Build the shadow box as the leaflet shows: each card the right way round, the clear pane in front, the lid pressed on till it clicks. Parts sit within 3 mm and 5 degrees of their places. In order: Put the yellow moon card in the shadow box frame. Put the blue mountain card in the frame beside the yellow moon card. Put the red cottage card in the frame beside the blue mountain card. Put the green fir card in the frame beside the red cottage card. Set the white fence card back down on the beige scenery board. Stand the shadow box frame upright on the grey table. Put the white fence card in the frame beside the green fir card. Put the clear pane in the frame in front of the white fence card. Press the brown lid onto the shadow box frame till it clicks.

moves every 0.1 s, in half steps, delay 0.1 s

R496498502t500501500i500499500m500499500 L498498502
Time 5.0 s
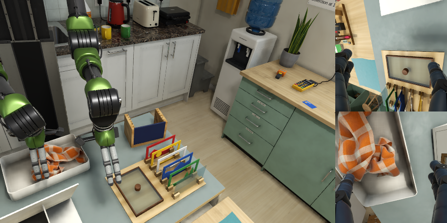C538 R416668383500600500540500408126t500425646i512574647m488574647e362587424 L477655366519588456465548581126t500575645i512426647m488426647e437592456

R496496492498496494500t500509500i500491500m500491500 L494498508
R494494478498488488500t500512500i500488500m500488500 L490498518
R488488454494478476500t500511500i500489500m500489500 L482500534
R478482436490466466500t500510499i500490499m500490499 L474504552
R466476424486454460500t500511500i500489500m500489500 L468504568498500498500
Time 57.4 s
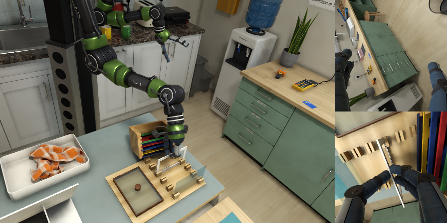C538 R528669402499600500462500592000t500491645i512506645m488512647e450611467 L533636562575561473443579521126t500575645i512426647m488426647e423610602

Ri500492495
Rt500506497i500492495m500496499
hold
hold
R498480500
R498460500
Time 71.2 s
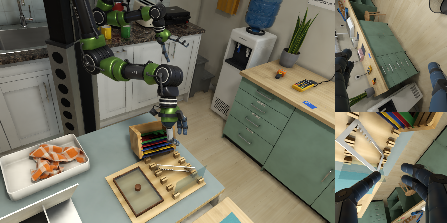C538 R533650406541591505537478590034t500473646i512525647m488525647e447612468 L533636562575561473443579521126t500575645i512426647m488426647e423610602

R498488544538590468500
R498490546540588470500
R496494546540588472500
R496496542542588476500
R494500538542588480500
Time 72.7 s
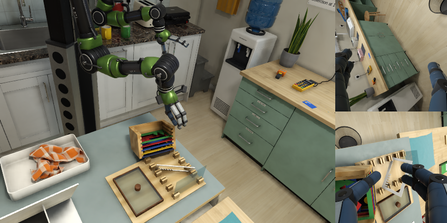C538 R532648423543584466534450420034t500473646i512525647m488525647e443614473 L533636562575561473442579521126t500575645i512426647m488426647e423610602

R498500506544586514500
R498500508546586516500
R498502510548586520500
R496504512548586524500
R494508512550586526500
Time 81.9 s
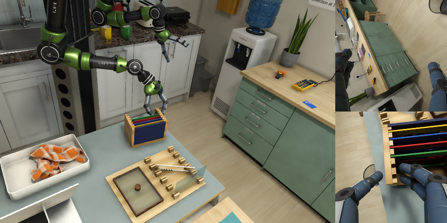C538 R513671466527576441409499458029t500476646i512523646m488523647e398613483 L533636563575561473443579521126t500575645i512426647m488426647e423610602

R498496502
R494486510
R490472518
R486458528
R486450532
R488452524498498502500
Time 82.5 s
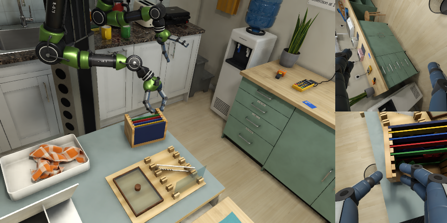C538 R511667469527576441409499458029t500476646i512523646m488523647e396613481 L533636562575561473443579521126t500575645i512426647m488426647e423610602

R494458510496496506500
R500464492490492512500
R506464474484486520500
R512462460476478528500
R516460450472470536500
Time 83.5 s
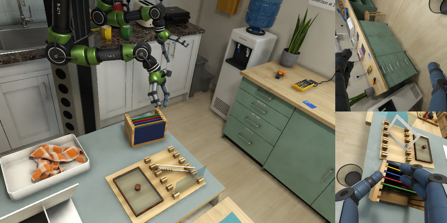C538 R515652458524568430432460438029t500476646i512523646m488523647e404615485 L533636563575561473443579521126t500575645i512426647m488426647e423610602

R524486430478442542500
R522496426480440540500
R522502424482438540500
R518508422484434538500
R516508420486432538500
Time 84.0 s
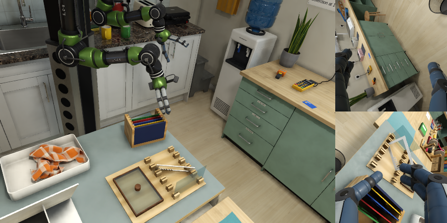C538 R521649443533565431477435428029t500476646i512523646m488523647e415617487 L533636563575561473443579521126t500575645i512426647m488426647e423610602

R514510418486432536500
R514508418488432534500
R512508416488430532500
R512506416488430532500
R512508416486430530500
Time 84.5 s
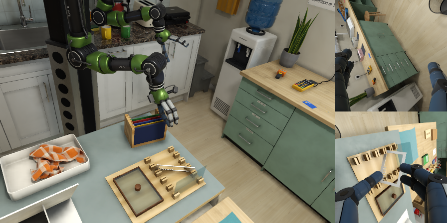C538 R526652425549569447534429438029t500476646i512523646m488523647e427617483 L533636562575561473443579521126t500575645i512426647m488426647e423610602

R514508416486428530500
R512510416486428530500
R510510416488426530500
R506510422488424532500
R504510426490422532500
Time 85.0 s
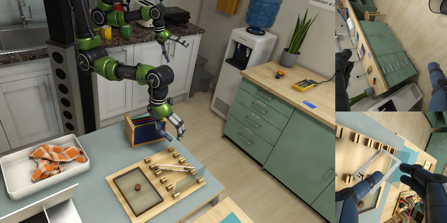C538 R529654407556576468572436473029t500476646i512523646m488523647e440614473 L533636562575561473443579521126t500575645i512426647m488426647e423610602

R502510434492420532500
R500512440494418532500
R500512448496414532500
R502514454498410532500
R502514462500406532500
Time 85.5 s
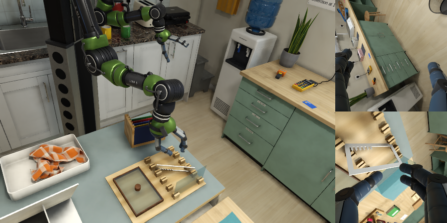C538 R530657395549587496585454525029t500476646i512523646m488523647e452609460 L533636562575561473443579521126t500575645i512426647m488426647e423610602

R502514470500404532500
R502514476502402530500
R502514480504402528500
R502516484504404526500
R502518488504412524500
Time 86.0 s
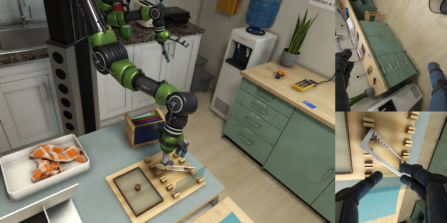C538 R530661389521595523557469576029t500476646i512523646m488523647e463600449 L533636562575561473443579521126t500575645i512426647m488426647e423610602

R502520492502430518500
R502520496500450512500
R500514500500472506500
hold
hold
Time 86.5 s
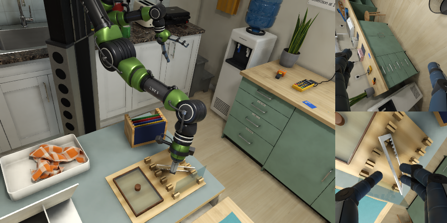C538 R531665387500596529525472593029t500476646i512523646m488523647e470593444 L533636562575561473443579521126t500575645i512426647m488426647e423610602

hold
hold
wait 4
R500516510t500503499i500498499m500498499
R502532516502502500500t500513495i500491497m500490497
R502540520t500503499i500498499m500498499
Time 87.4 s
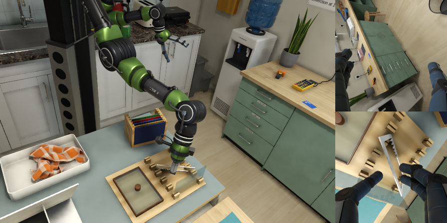C538 R531666388500596529524472593028t500477645i512522646m488523646e470593444 L533636562575561473443579521126t500575645i512426647m488426647e423610602

R502532516t500512496i500490498m500490498
R500520510t500496503i500501502m500501502
R500508506t500504500i500497500m500497500
Rt500494503i500504502m500504502
hold
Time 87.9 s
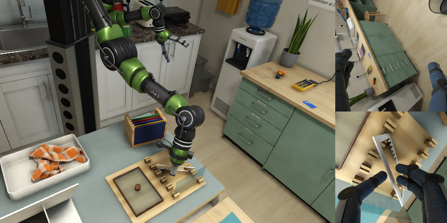C538 R531672390500596530525471593013t500485644i512516645m488516646e471592444 L533636562575561473443579521126t500575645i512426647m488426647e423610602

hold
R498496502
R496496500498498500500t500499500
hold
hold
hold
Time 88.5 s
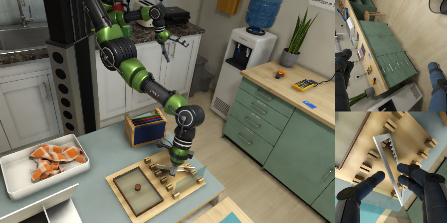C538 R531672390500596529524472593020t500481645i512518647m488518647e471593444 L533636562575561473443579521126t500575645i512426647m488426647e423610602

hold
Rt500513499i500486498m500493500
hold
hold
hold
Rt500504499i500496499m500497500
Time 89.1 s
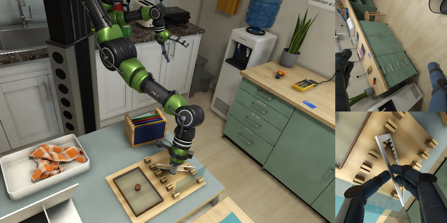C538 R531672390500596529524472593001t500492645i512507645m488513647e471593445 L533636562575561473443579521126t500575645i512426647m488426647e423610602

Rt500506498i500494497m500496499
Rt500507497i500492496m500495498
Rt500509496i500491495m500494497
Rt500510495i500490495m500494497
Ri500489494m500493497
hold
R498496502
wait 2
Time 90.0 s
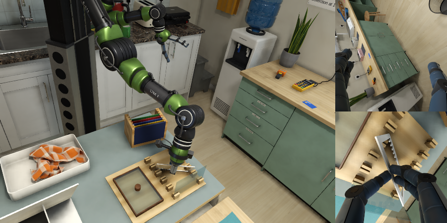C538 R531672390500596529524472593000t500493644i512505644m488512646e471593445 L533636562575561473443579521126t500575645i512426647m488426647e423610602

hold
R500496506
R500492510
R500486516498500500500
R500482518
R500480520496500502500
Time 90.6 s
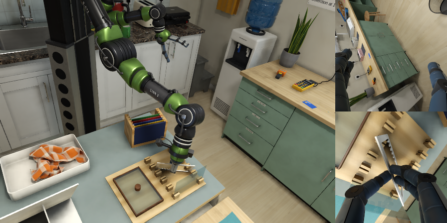C538 R531671391500596529524472593000t500493644i512505644m488512646e470594446 L533636562575561473443579521126t500575645i512426647m488426647e423610602

R500480520492500502500
R500478522488500502500
R500476522486500500500
R498474526482500500500
R498474528478500500500
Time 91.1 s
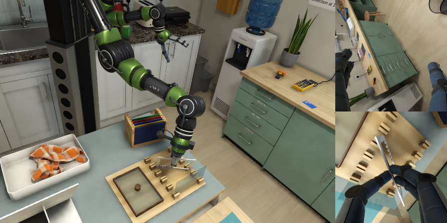C538 R531667395499597523524478595000t500493644i512505644m488512646e468598451 L533636562575561473443579521126t500575645i512426647m488426647e423610602

R496472532474500500500
R496470530474500500500
R496470528476500500500
R498474522480500502500
R500482514486500502500
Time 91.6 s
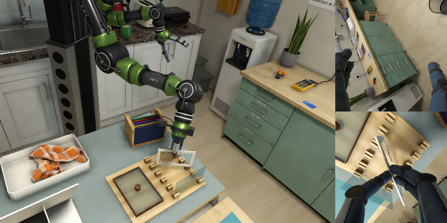C538 R531662400499600506524494597000t500493644i512505644m488512646e462605460 L533636562575561473443579521126t500575645i512426647m488426647e423610602

R500490508
R500496504498500500500
hold
hold
R492482506500498500500
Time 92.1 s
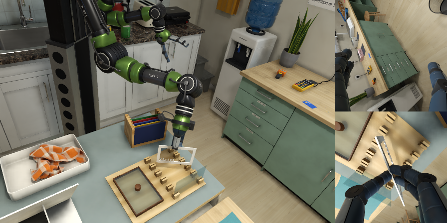C538 R531660402499600500524500597000t500493644i512505644m488512646e461606463 L533636562575561473442579521126t500575645i512426647m488426647e423610602

R486464512498496500500
R478444530498490500500
R470436548498486500500
R458430564498482502500
R450428576496480502500
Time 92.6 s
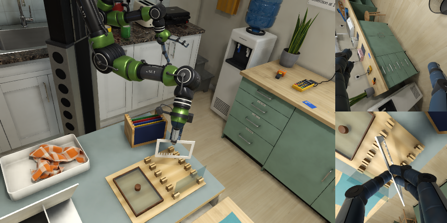C538 R529654404499600499521501598000t500493644i512505644m488512646e458608465 L533636562575561473443579521126t500575645i512426647m488426647e423610602

R440436590496478502500
R434448602496476502500
R432466612498476500500
R432478616502474496500
R430484620506474494500
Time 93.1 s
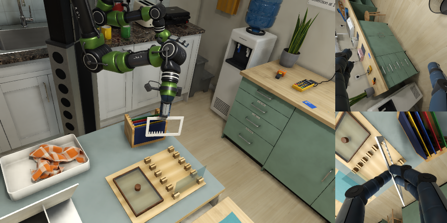C538 R518641421499600496506504600000t500493644i512505644m488512646e443614476 L533636562575561473443579521126t500575645i512426647m488426647e423610602

R426486622508476492500
R424488616510476492500
R426494606510478494500
R438504580508482496500
R454512554506488496500
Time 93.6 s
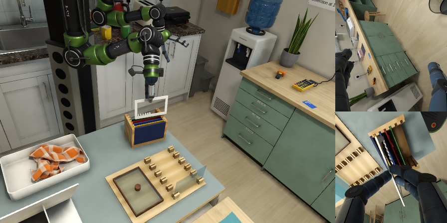C538 R501637447505600500487501599000t500493644i512505644m488512646e421617486 L533636562575561473443579521126t500575645i512426647m488426647e424610602

R474514528
hold
hold
R500500500502500500500
hold
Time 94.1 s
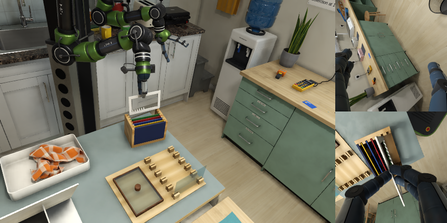C538 R495639454506600503481499598000t500493644i512505644m488512646e411616488 L533636562575561473443579521126t500575645i512426647m488426647e423610602

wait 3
R498500500
hold
hold
R496504498500498502500
R494506496
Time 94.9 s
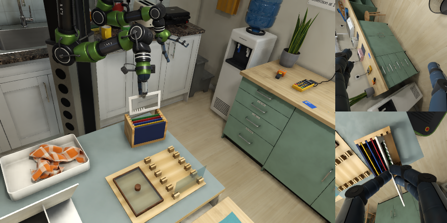C538 R496639454506600503481498598000t500493644i512505644m488512646e411616488 L533636562575561473443579521126t500575645i512426647m488426647e423610602

R494508496
R496508496498498500500
R498510498
R498512498
R496512498
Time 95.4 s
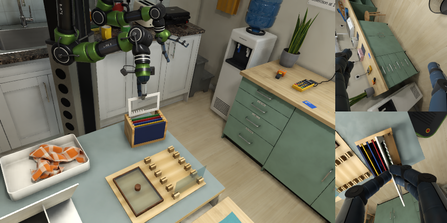C538 R495641453505600503480498598000t500493644i512505644m488512646e410616488 L533636562575561473443579521126t500575645i512426647m488426647e423610602

R494510498
R494508498
R496508500500500502500
R498512502
R500514502498500504500
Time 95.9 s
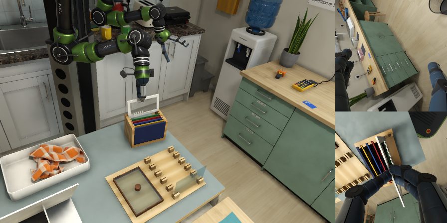C538 R494643453505600503480498598000t500493644i512505644m488512646e409616489 L533636563575561473443579521126t500575645i512426647m488426647e423610602

R502510502
hold
hold
hold
R502516502500500502500
R504534504498500506500
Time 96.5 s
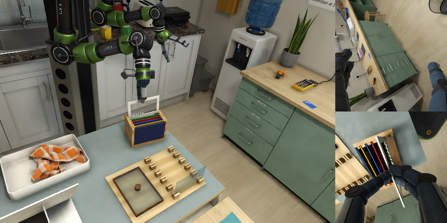C538 R495645453503600502480499598000t500493644i512505644m488512646e410616488 L533636562575561473443579521126t500575645i512426647m488426647e423610602

R506552504
R504560504
R502562504498500502500
R498560504
R496548502
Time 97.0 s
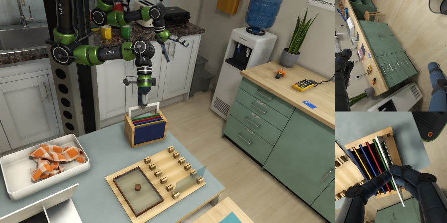C538 R496654454500600501480499598000t500493644i512505644m488512646e409616488 L533636562575561473442579521126t500575645i512426647m488426647e423610602

R496536500
R496520500
hold
hold
hold
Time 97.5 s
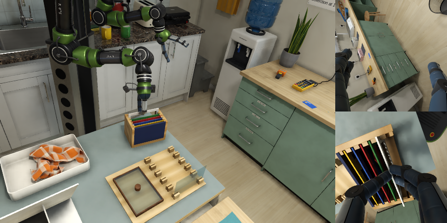C538 R496662454500600500480500598000t500493644i512505644m488512646e408616488 L533636563575561473442579521126t500575645i512426647m488426647e423610602

Rt500501500i500499500m500500501
R496502498t500501500m500500501
Rt500499500i500501500m500501500
R496498500t500498499i500501499m500501499
R496482500t500497499i500503499m500503499
R500464498t500496500i500504500m500504500
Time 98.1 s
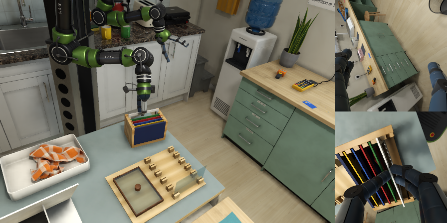C538 R495662454500600500480500598002t500491644i512507644m488513647e408616488 L533636562575561473443579521126t500575645i512426647m488426647e423610602

R512456490t500492501i500507501m500505500
R528458476500498502500i500507502m500502500
R548468454500496504500
R566476434500496506500i500504501
R576482416500494506500t500499500i500502501
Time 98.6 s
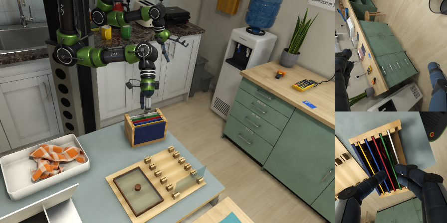C538 R500655449499600500479499598016t500483645i512515646m488517647e414616487 L533636563575561473443579521126t500575645i512426647m488426647e423610602

R580486404500494506500
R582490396500494506500
R584494392
R582500392500496502500
R576506390
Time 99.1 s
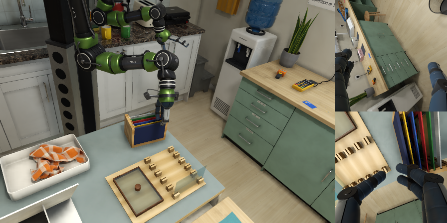C538 R518653429494600501475498597017t500482645i512517647m488517647e437616479 L533636562575561473442579521126t500575645i512426647m488426647e423610602

R570514390500494498500
R568522390500492494500
R566524388500490494500
R564522386498488494500
R558518384498488494500
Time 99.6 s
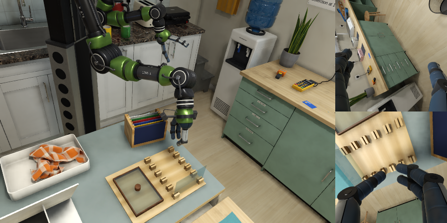C538 R534657406495600502470497595017t500482645i512517647m488517647e455609467 L533636562575561473443579521126t500575645i512426647m488426647e423610602

R550518386498488494500
R538518390498490492500
R526520402498492492500
R514520426498494494500
R506520454498496496500
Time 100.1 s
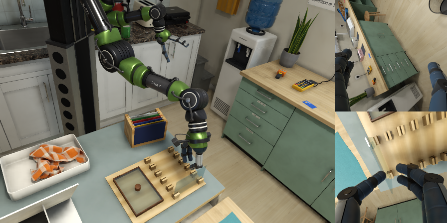C538 R543661385498600502464498593017t500482645i512517647m488517647e468598452 L534636562575561473442579521126t500575645i512426647m488426647e423610602

R500514480
R500506494
hold
hold
hold
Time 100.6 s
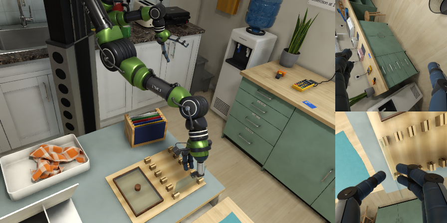C538 R544663379500600501462499593017t500482645i512517647m488517647e470595448 L533636562575561473443579521126t500575645i512426647m488426647e423610602

hold
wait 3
R498512504
R496526506498500500500
R496534506
R496532504498498500500
